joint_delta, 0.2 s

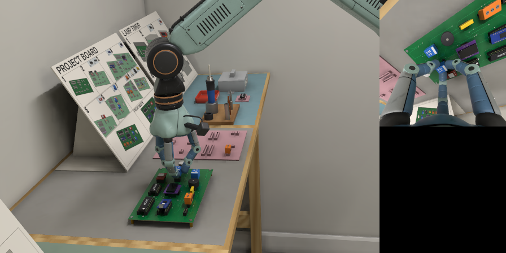R joints -11 35 80 -4 56 -9, 548 104 893, -1 -3 -100, 92 38 -2, 14, tips 0 -16 146, 12 7 145, -13 8 146. Torso joints 230. Camera 397 1049 1354, 11 -93 -36, -99 -9 -8

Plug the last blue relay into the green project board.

R500501501500498500487t500510495i490495495m512489492
